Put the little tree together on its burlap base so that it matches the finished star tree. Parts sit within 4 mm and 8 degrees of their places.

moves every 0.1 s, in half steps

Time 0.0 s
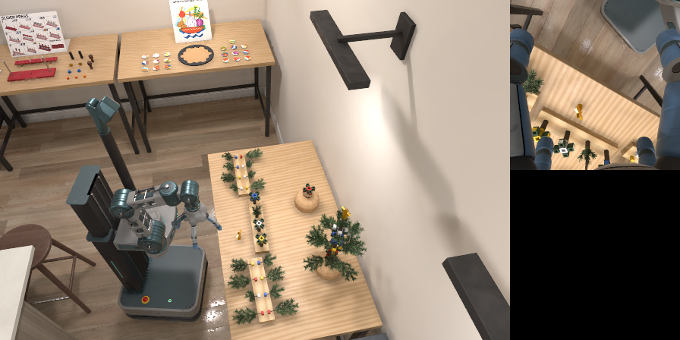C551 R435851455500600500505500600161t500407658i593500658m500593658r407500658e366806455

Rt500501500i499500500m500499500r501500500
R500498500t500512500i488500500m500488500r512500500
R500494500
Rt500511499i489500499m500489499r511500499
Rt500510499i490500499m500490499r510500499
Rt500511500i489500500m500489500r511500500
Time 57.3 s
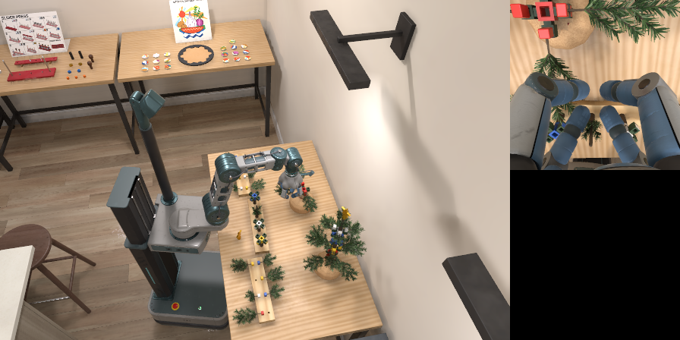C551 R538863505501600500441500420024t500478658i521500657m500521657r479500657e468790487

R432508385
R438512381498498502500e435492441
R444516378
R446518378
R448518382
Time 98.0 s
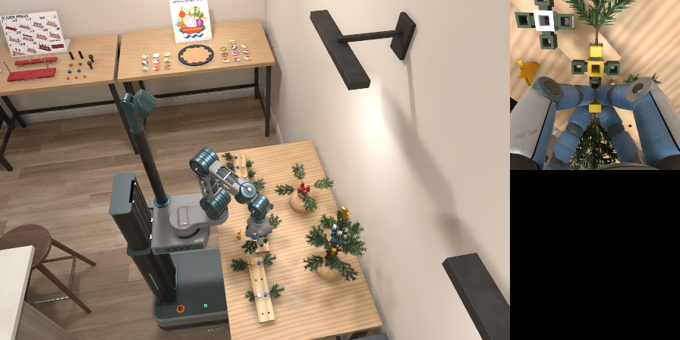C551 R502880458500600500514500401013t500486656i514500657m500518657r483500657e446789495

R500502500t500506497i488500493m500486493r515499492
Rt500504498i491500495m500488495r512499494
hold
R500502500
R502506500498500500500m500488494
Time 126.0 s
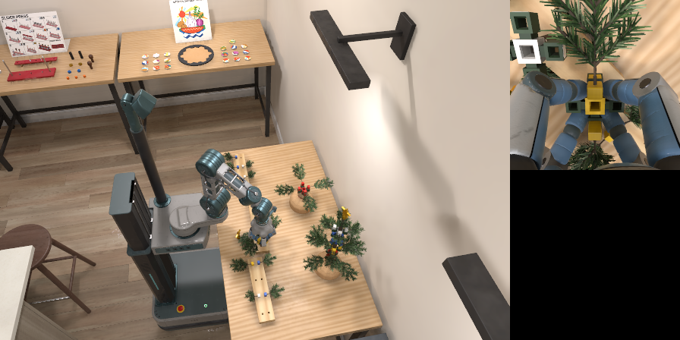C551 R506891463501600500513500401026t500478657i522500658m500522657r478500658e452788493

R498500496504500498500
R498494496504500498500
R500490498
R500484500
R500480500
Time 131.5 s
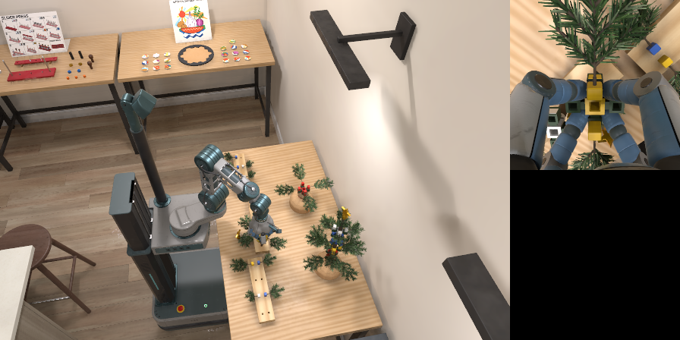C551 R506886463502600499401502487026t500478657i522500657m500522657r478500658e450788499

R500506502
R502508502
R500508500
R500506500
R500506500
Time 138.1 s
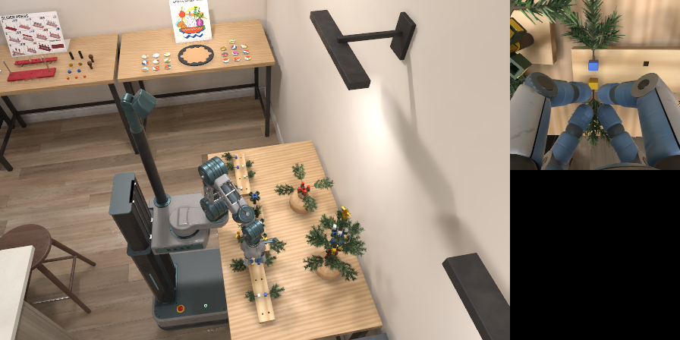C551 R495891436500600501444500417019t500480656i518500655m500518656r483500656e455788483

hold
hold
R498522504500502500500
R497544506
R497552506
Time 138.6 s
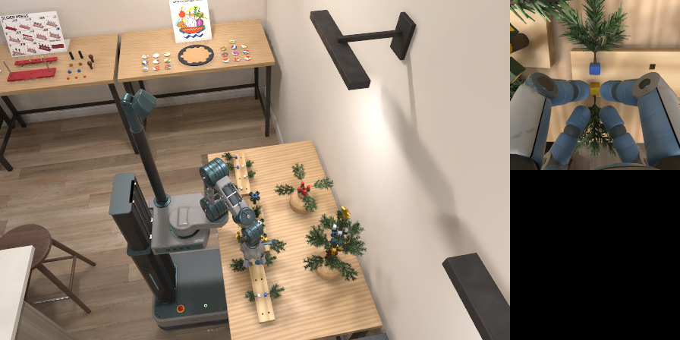C551 R495897437499600500444500417024t500479658i521500657m500521657r479500657e457789481

R496548504
R498536502
R500524500
R500510500
hold
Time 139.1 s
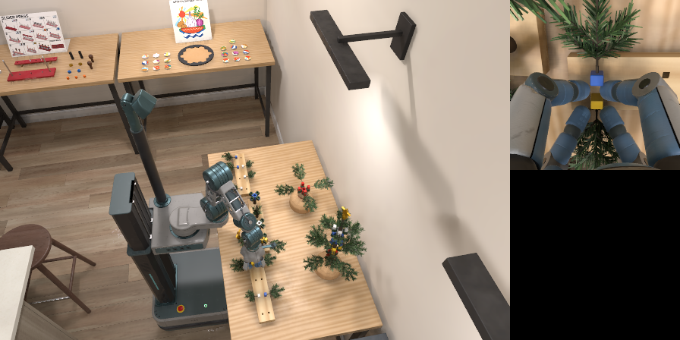C551 R495904437499600500444500417024t500479658i521500657m500521657r479500657e461789477

hold
R500500498
R502502496
hold
hold
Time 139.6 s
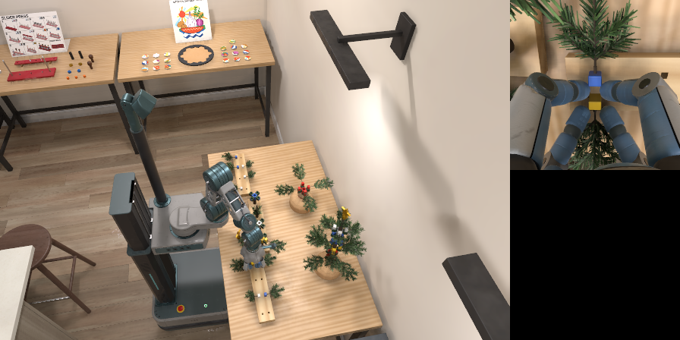C551 R495904437500600500444500417024t500479658i521500657m500521657r479500657e461790477

hold
Rt500505500i496500500m500496500r504500500
hold
Rt500505500i496500500m500495500r505500500
Rt500505500i496500500m500498500r502500500
R500496500t500501500i496500500m500501500r499500500
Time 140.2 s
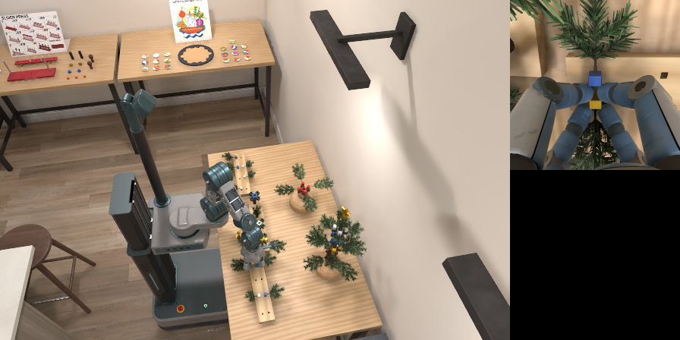C551 R495904437500600500444500417016t500484658i517500658m500519658r482500658e461790477

R502484500t500501499i499500500m500498499r502500499
R502470500t500505497i494500497m500490496r509500496
R500454500500494500500t500509496i489500494m500484493r515500493
R500444502500484500500t500509496i488500494
R505440508500462500500i488500494m500485493r514500493
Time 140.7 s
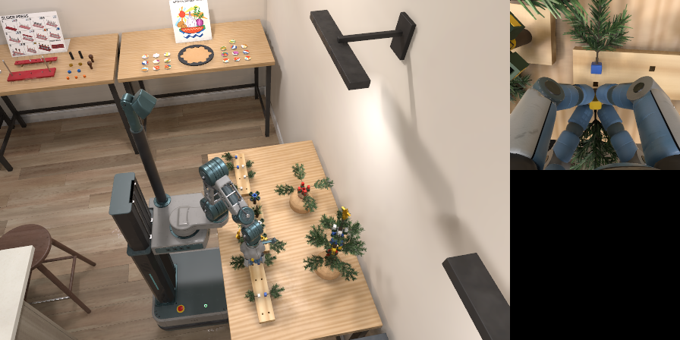C551 R495893437500600500451500413013t500486657i515500657m500518658r483500657e456788482

R509442513500444500500t500509495i487500492m500484491r516500492
R509450517500432502500t500510495i486500492m500482491r517500491
R509458517500428502500
R510466519502426500500
R510470519502426500500
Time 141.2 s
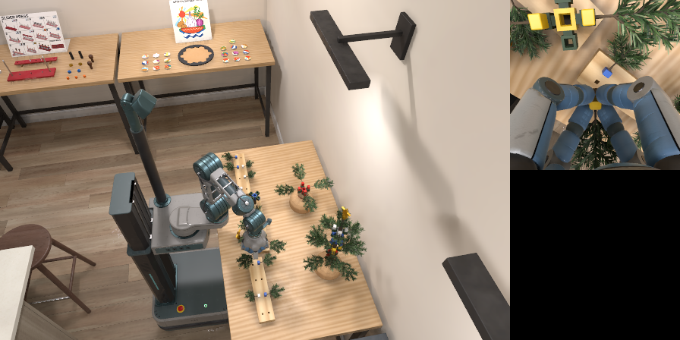C551 R498881442500600500513500401013t500486657i515500656m500518658r483500657e450788488

R510474519500428500500
R510476521500428500500
R510478521500428502500
R508478519500426502500
R510482519500426500500
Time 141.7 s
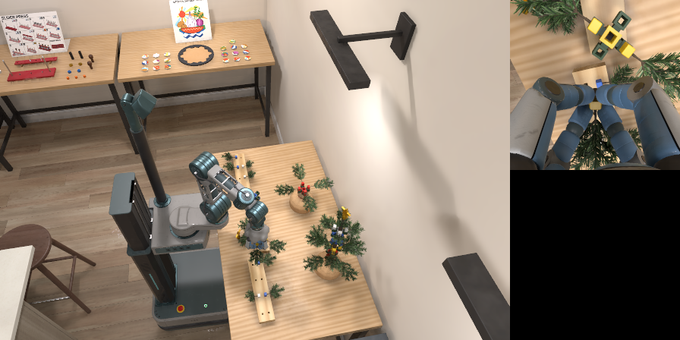C551 R500875447500600499572499431013t500486657i515500656m500518658r483500657e446789490

R510484519502428500500
R510484519502428500500
R512486519500426500500
R510486519500426500500
R508488519500428500500i486501492m499482490r517501491
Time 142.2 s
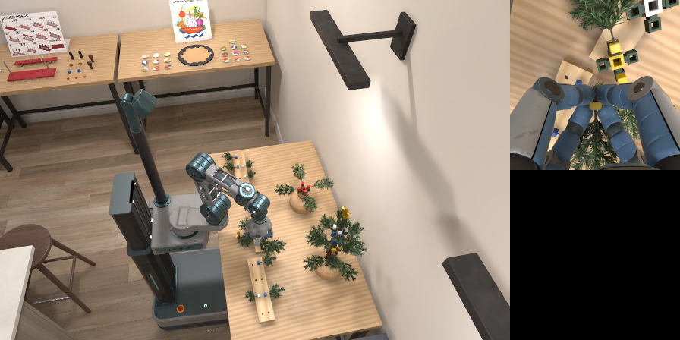C551 R503871453500600500600500492013t500486657i515500656m500518658r483500657e442789489

R507490517500428500500
R508492519500428500500i486501493m499482490r517501491
R510492519500428500500i487501493m499482490r517501491
R512494519500428500500i487501493m499482490r517501491
R512496519500426500500i486501492m499482490r517501491
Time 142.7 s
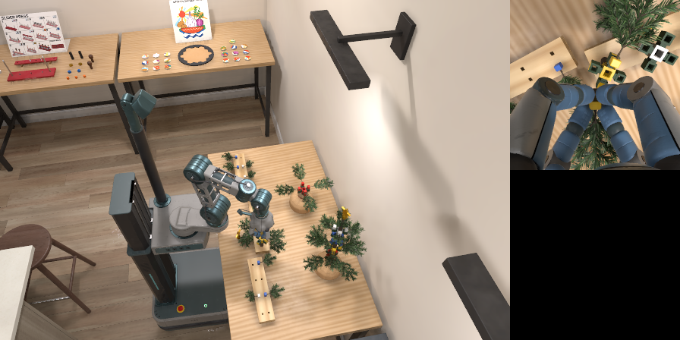C551 R505869458501600500583500556013t500486657i515500656m500518657r483500657e440789486

R510498521500426502500i486501492m498482490r517501491
R510498521500428500500i486501493m498482490r517501491
R510502521500428500500i487501493m498482490r517501491
R510506519500426500500i487501493m498482490r517501491
R512510519500428500500i486502493m498482491r517502491
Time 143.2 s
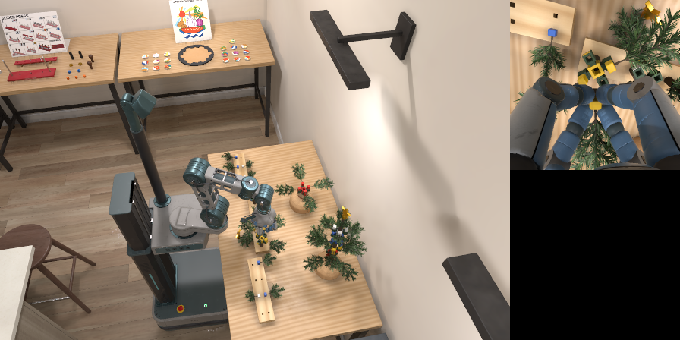C551 R508870463500600500530500596013t500486657i515500656m500518657r483500657e439789482

R511520517502432500500i486502493m498482490r517502491
R507530517502438500500i486502493m498482490r517502491
R505538512500454500500i486502492m498482490r517502490
R502538506500474500500i486502492m498482490r517502490
R502524502500490498500i487502492m498482490r517502491
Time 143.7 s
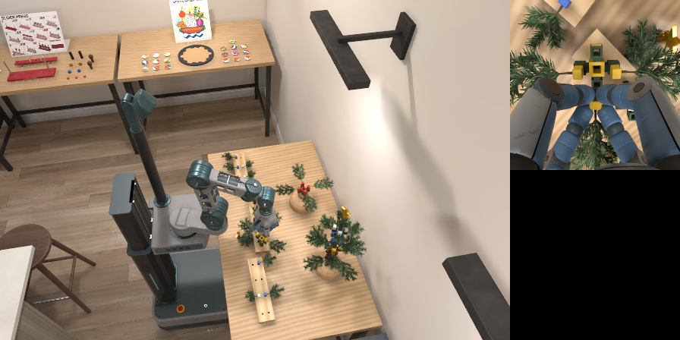C551 R510878466499600500488500599013t500486657i515500656m500518657r483500657e443789478

R500510502i487502492m498482490r517502491
Ri487502493m498482490r517502491
R500498500500500500500t499509495i487502493m498482490r517502491
Ri487502493m498482490r517502491
R498500500i487502493m498482490r517502491
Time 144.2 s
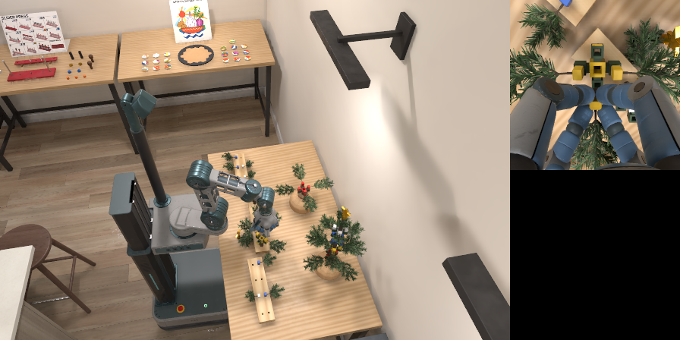C551 R510879467500600500488500599013t500486657i515500656m500518657r483500657e443789478

R496506502i487502493m498482490r517502491
R496510502i487502493m498482490r517502491
R496508502i487502493m498481490r517502491
Rt499509496i487502493m498481490r517502491
Ri487502493m498481490r517502491
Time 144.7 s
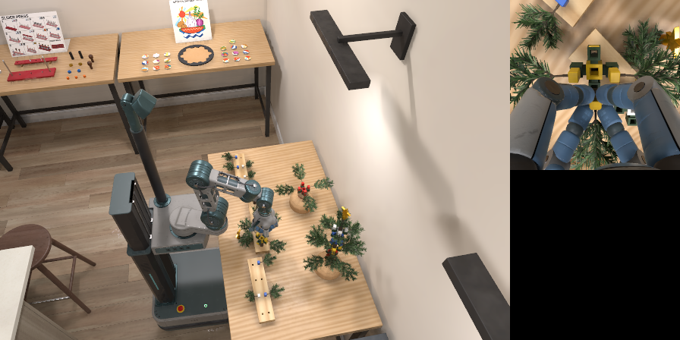C551 R509880467500600500488500599013t500486657i515500656m500517657r483500657e442789478

Ri487502493m498481490r517502491
Ri487502494m498481490r517502491
R500502500i487502494m498481490r517502491
R502504500500500502500i487502494m498481490r518502491
R502506500i487502493m498481490r518502491
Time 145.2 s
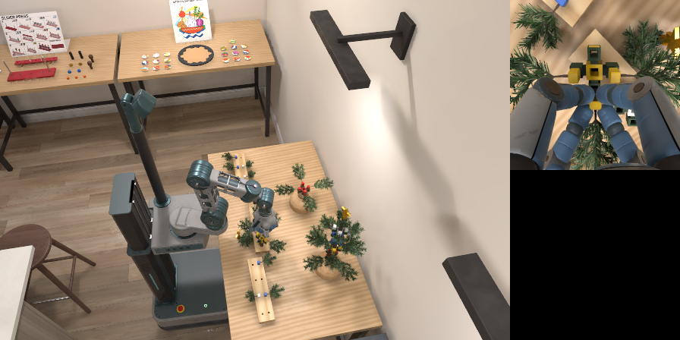C551 R509881467499600500488500599013t500486657i515500657m500518657r483500657e443789478

R502508500i487502493m498481490r518502491
R500508500i487502493m498481490r517502491
R500506500i487502493m498481490r517502491
R500506500t499508496i487502493m498481490r517502491e503500508
R500508498i487502493m498481490r517502491
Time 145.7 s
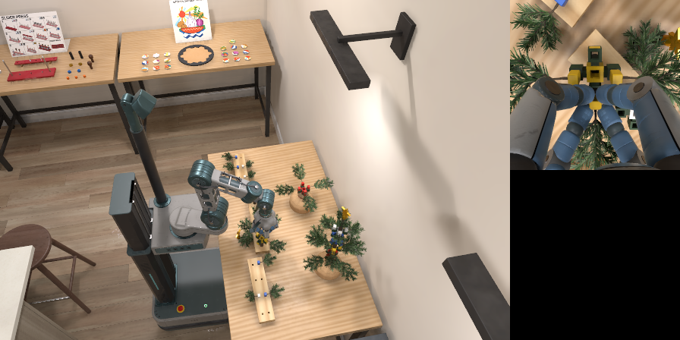C551 R509883467499600500488500599013t500486657i515500657m500518657r483500657e444789478

R500508498i487502493m497481490r517502491
R500508496i487502493m497481490r517502491
R500508498t499508496i487502493m497481490r517502491
R500506500t499508496i487502493m497481490r517502491
R500504500t499508496i487502493m497481490r518502491
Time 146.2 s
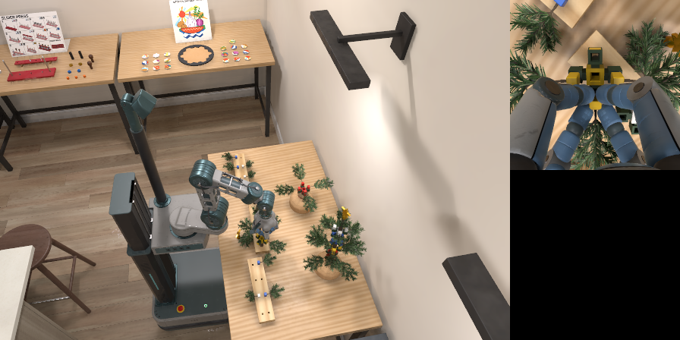C551 R509885467499600500488500599013t500486657i515500657m500518657r483500657e446788478

Rt499508496i487503493m497481490r517502491
Rt499508496i488503493m497481490r517503491
Rt499508496i488503493m497481489r517503490
Rt500506497i491502495m498485492r513502493
R500500502t500502499i497501499m499495498r505501498
R500498502t500499500i501500500m500501500r499500500
R502494502t500497500i503500500m500503500r497500500
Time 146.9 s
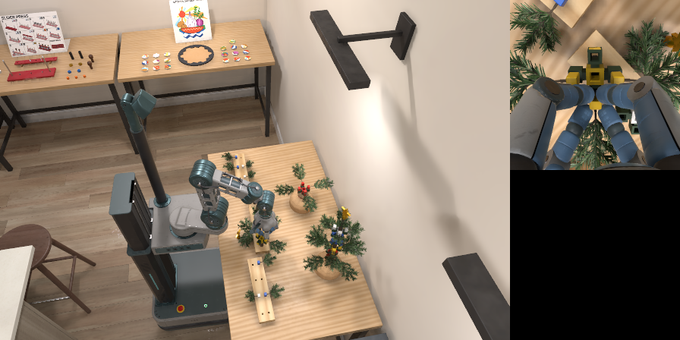C551 R509885467499600500488500599015t500485657i515500657m500519658r482500658e445788479

R502490500t500496500i504500500m500504500r496500500
R500490500t500496500
R498488498r499500500
R498482498t500498501m500499500
R500478500i501500501
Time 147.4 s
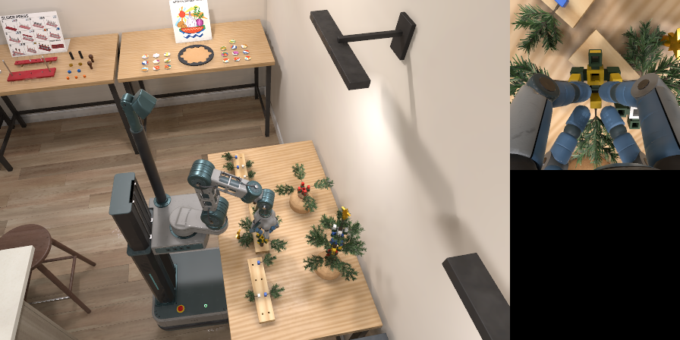C551 R509881467499600500488500599023t500481657i519500657m500522658r479500658e444789479

R500484502t500498501i502500501
Rt500499500
hold
hold
R500502502t500506500i495500500m500494500r505500500
R502502506
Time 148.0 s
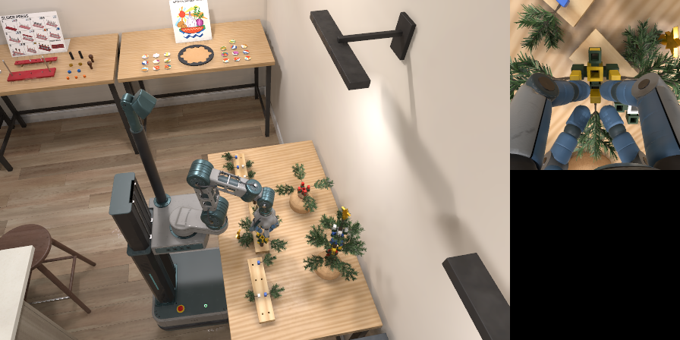C551 R509880467499600500488500599021t500480658i520500658m500520658r480500658e443789479

R505504508t500506500i495500500m500494500r505500500
R504506506t500503499i497500499m500496499r504500499
R502508504t500506497i491500496m500491496r509500496
R498508500t500500499i498500500m500499500r502500500
R498508496t500499501i500500501r500500501
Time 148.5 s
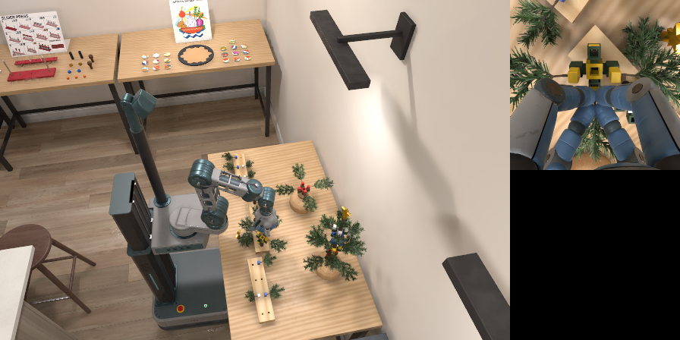C551 R510881468499600500488500599005t500488656i513500656m500512656r488500656e444789479

R498508494
R498510494
R498510496m500501500
R498508496
hold
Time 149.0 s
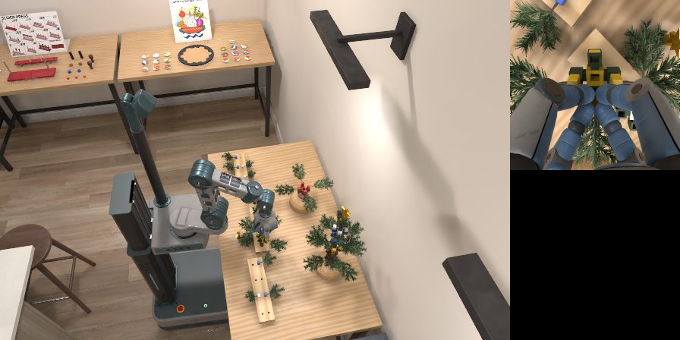C551 R509883467500600500488500599009t500486658i514500658m500513657r486500658e445788479

hold
hold
R500500500t500488500i511500500m500514500r487500500
R500492500t500481500i519500500m500524500r476500499
R500476502500502500500t500482500i519500500r475500499
R500462502500506500500t500489500m500511500r488500500
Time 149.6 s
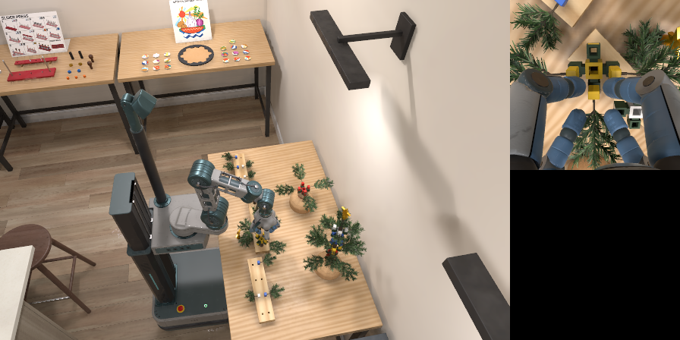C551 R509881467500600500488500599043t500470658i529500658m500532657r468500657e444789479

R498458500500524500500t500496500i505500500m500501500r499500500
R496462496500544500500t500499500i501500500
R494470495500566500500t500501500
R493478493500580500500
R493486491500588500500
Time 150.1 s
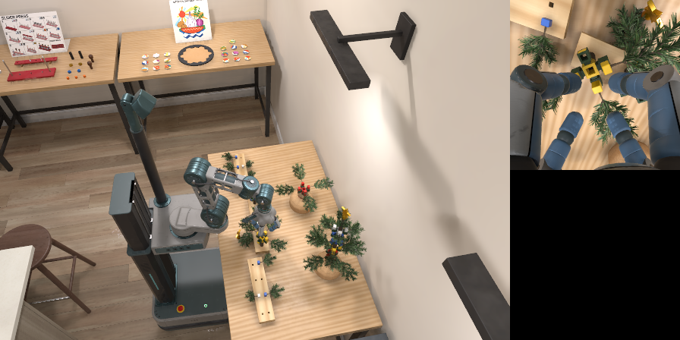C551 R508872466500600500534500594048t500467658i533500658m500533657r467500657e440789483

R493492491500590500500
R493500493500592500500
R495508492500590502500
R495518492500584502500
R493526493500574500500
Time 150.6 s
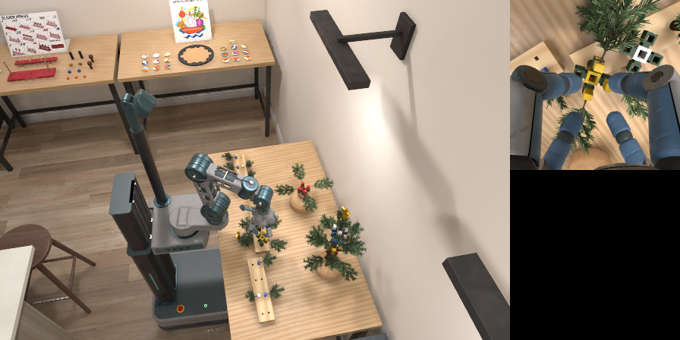C551 R506873464500600500592500539047t500467658i533500658m500533657r467500657e441789488

R494532495500552500500
R496532496500530500500
R498522498500514500500
hold
hold
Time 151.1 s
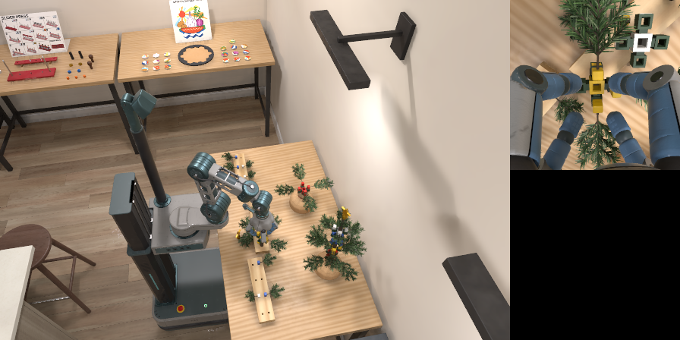C551 R505879463500600500599500512047t500467658i533500658m500533657r467500657e443789489

hold
R502518502
R502538504498498500500
R504548502
R504544500
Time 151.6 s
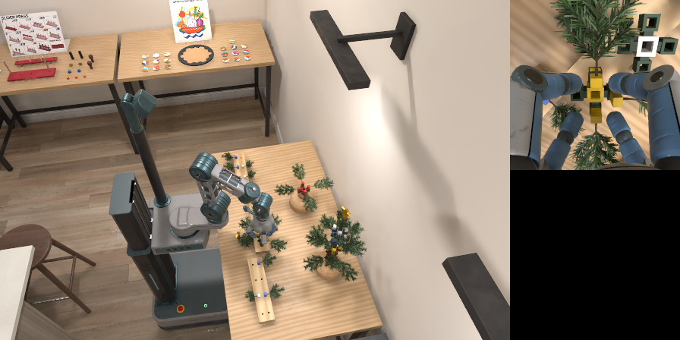C551 R506886463500600499599501513047t500467658i533500658m500533657r467500657e446788488

R504536500500500498500
R502526502
hold
R500504502
hold
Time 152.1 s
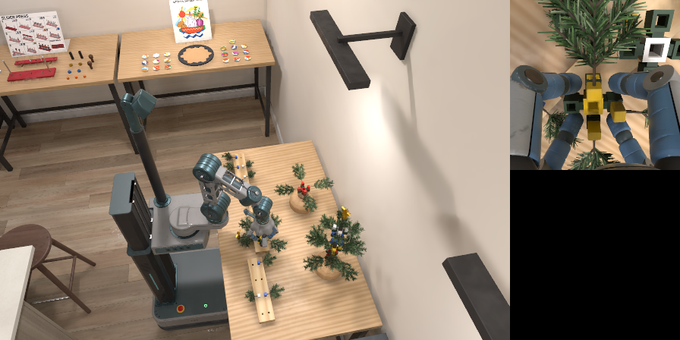C551 R506891464500600499599500513047t500467658i533500658m500533657r467500657e449788487

R500500500
Rt500506500i495500500m500495500r504500500
hold
Rt500506500i495500500m500495500r504500500
Rt500506500i495500500m500495500r504500500
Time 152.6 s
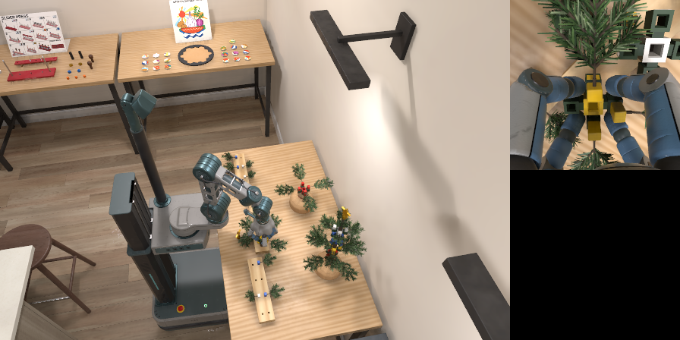C551 R506892464500600499599500513036t500473658i529500658m500528657r471500657e449788487

Rt500506500i495500500m500495500r504500500
Rt500501499i495500500m500495500r504500500
Rt500499499i495500500m500495500r504500500
Ri495500500m500499500r504500500
Ri495500500m500501500r504500500
Rt500503499i496500498m500495498r503500499
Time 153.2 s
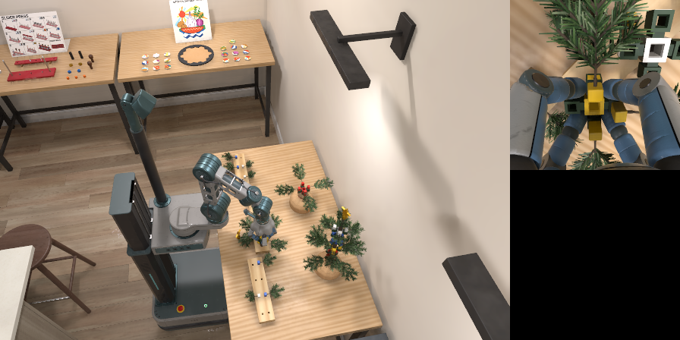C551 R506891464500600499599500513031t500474657i522500658m500524658r475500658e449788487

Rt500506498i492500496m500490496r508500497
Rt500504499i495500497m500493498r504500498
Ri493500496m500494497r506500497
Rt500504499i491500496m500492497r507500497
R500496500t500505498
R500490500i492500496r507500497
R500484500i491500496m500491496
R500482500i492500496m500492496
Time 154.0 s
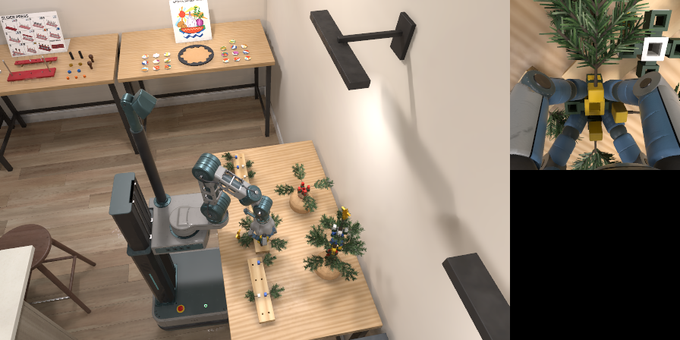C551 R506890464500600499599500513027t500477657i522500657m500522657r476500657e448788487

R500478500
R500476500
R500484500t500505498i490500496m500490496r508500496
R500494500t500506497i489500495m500489495r510500495
Ri488500495m500488495
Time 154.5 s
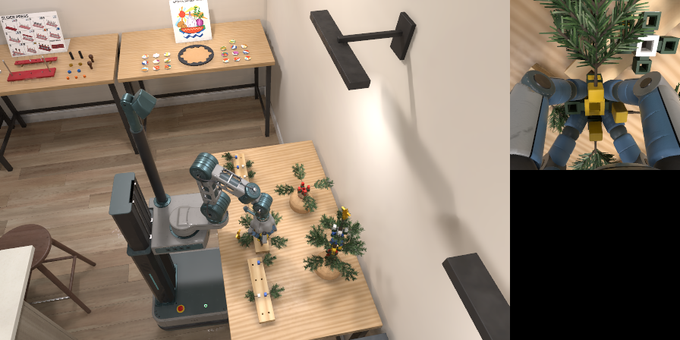C551 R506886464500600499599500513026t500477657i522500657m500522657r477500656e446788488

hold
R500496500r509500496
R502480500
R506462503
R520446518
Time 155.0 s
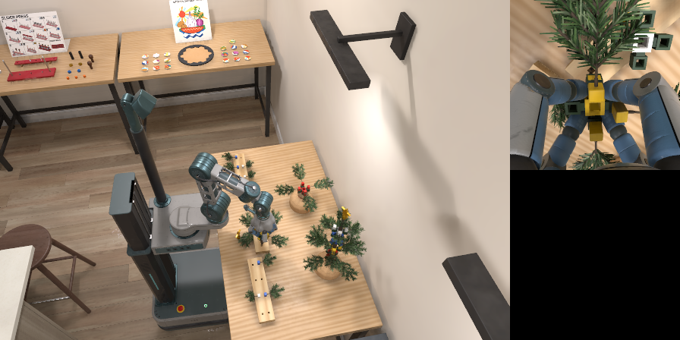C551 R507881464501600499599500513026t500477656i522500657m500522657r477500656e445789488

R535434533
R552428548500502500500
R561428555
R569430560502504500500
R573432562502506500500
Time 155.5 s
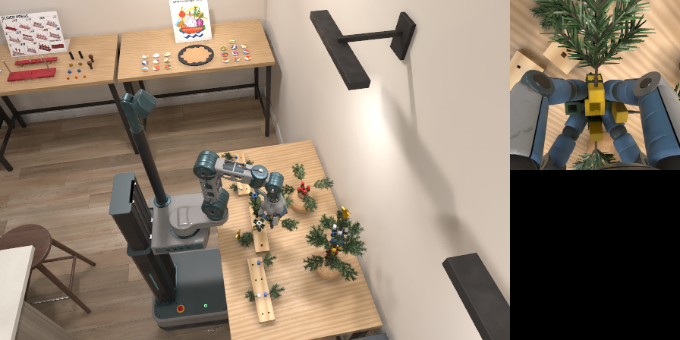C551 R521863476501600499599499511026t500477656i522500657m500522657r477500656e450788491

R573434562
R567438561
R556452549500496500500
R545466538500494500500
R541474533502494500500
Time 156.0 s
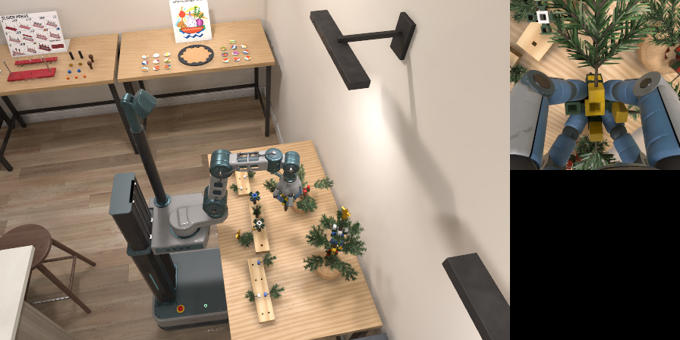C551 R537848490500600500599500512026t500477656i522500657m500522657r477500656e465790493

R537478531502494498500e539510515
R533486531502494498500m501488495e534510519
R526492528502494498500m501488495e525508516
R513498513500496500500m501488495e513504507
Rm501488495
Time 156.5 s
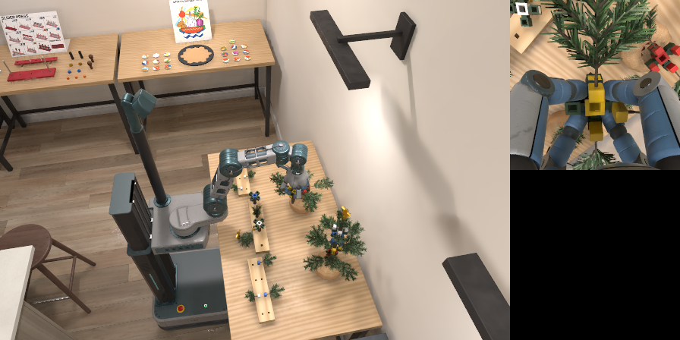C551 R544845497501600501599499517026t500477656i522500657m500522657r477500656e473792496

Rm501488495
Rm502488495
Rm502488494
R502498502m502488494
R507492513m502488494
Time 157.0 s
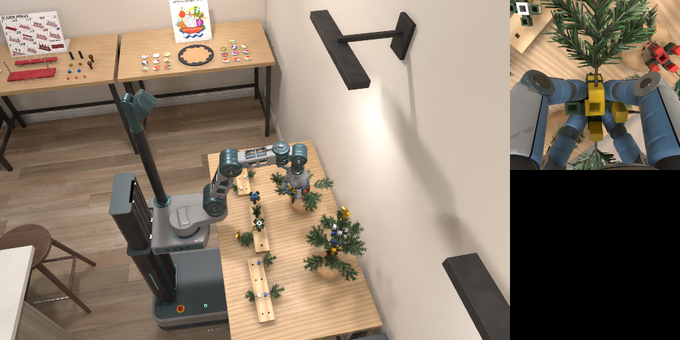C551 R544845498501600501599499517026t500477656i522500657m500522657r477500656e473792496

R517488531m502488495
R531492554m502488495r508501497
R542504575502500498500m502488494
R551516586m502488494
R552522590m502488494
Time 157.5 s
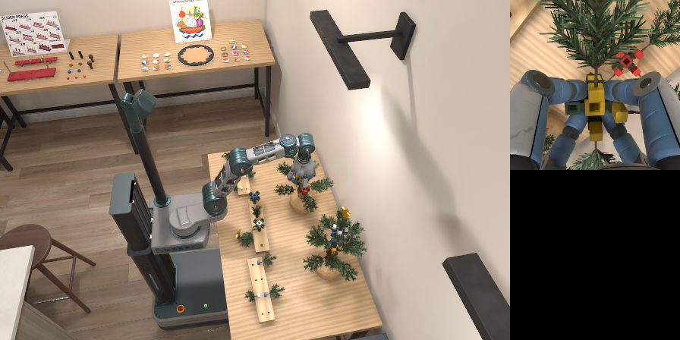C551 R554846515501600501599499517026t500477656i522500657m500522657r477500656e483797502

R547530578m502488494
R537536563502500498500m502488495
R523538538m502488495
R509538513i489501495m502488494r508501497
R502526500i489501495m502487494r508501497
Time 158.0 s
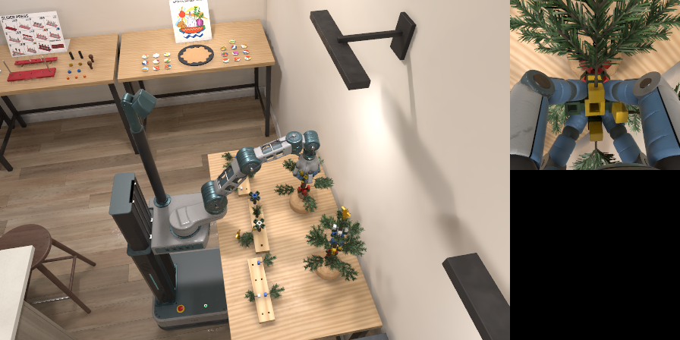C551 R561855526502600502599498517026t500477656i522500657m500522657r477500656e491804510

Ri489501495m502487494r508501497
Ri489501495m502487494r508501497
Ri489501495m502487494r508501497
Ri489501495m502487494r508501497
Ri489501495m502487494r508501497
R498502502i489501495m502487494r508501497
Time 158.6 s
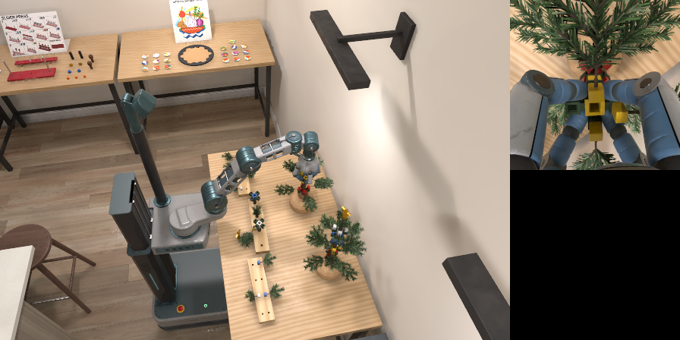C551 R561856526502600502599498517026t500477656i522500657m500522657r477500657e491804511

R498504504498500500500i489501495m502487494r508501497
R498508504i489501495m502487494r508501497
R498508502i489501495m502487494r508501497
R498506502i489501495m502487494r508501497
R498506504i489501495m502487494r508501497e498498496
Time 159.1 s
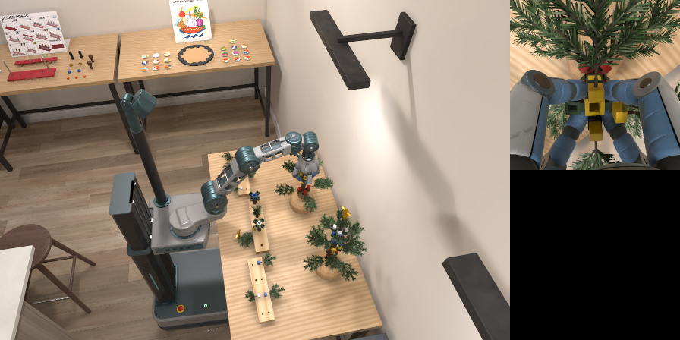C551 R560858527502600501599498517026t500477656i522500657m500522657r477500657e490804511

R500506500i489501495m502487494r508501497e499496488
R500504498i489501495m502487494r508501497e501496484
R500500500i490501496m502487494r508501497e502502506
Ri490501496m502487494
R500500502500500500500i490501496m502487494
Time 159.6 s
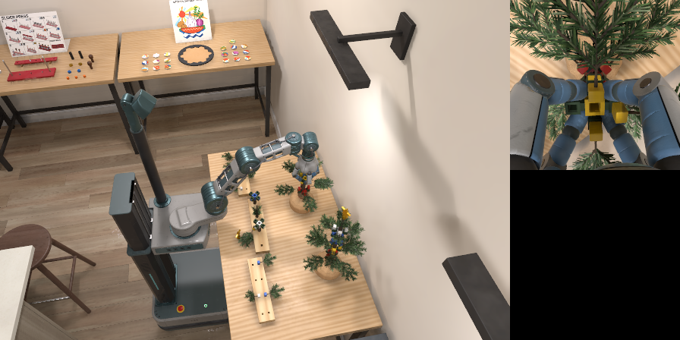C551 R560858528502600501599498517026t500477656i522500657m500522657r477500657e490804510

Ri488501495m502487494r508501497
Ri488501495m502487494r508501497
Ri489501495m502487494r508501497
R500498500i490501496m502487494r508501497
R502490500m502487494r508501497e507502489
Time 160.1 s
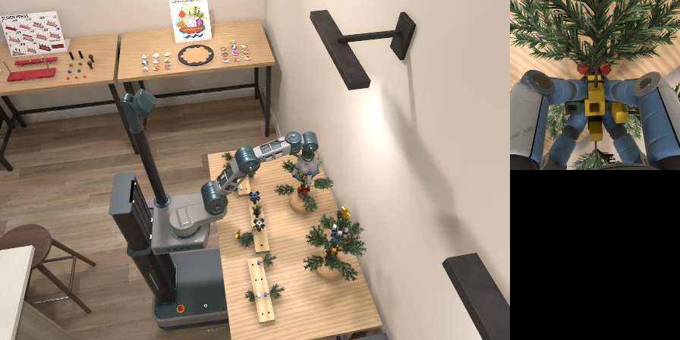C551 R560858527502600500599498517026t500477656i522500657m500522657r477500657e490803510

R504486502i489501495m503487494r508501496e511504483
Ri488501495m503487494r508501497e509504489
Ri488501495m503487494r508501497
R500498502i489501495m503487494r508501497
Ri490501496m503487494r508501497
